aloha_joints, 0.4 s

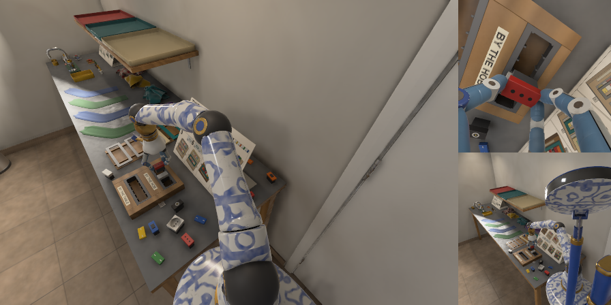R joints 28 59 50 68 -48 73 110, 644 -44 98, 0 -6 -100, 2 -100 6, 33, tips 0 -45 147, 9 11 148, -10 10 148. Torso joints 474. Base. Head -39 45. Camera 4 100 742, 55 -44 -70, -63 -78 0
[0.488, 1.035, 0.877, 1.182, -0.830, 1.269, 1.927, 0.23, 0.000, -0.045, 0.147, 0.009, 0.011, 0.148, -0.010, 0.010, 0.148, 0.474, 0.000, 0.000, 0.000, -0.677, 0.782]

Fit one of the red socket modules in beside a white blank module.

[0.466, 1.054, 0.866, 1.160, -0.841, 1.269, 1.915, 0.12, 0.000, -0.035, 0.145, 0.009, 0.006, 0.148, -0.009, 0.004, 0.146, 0.474, 0.000, 0.000, 0.000, -0.677, 0.782]
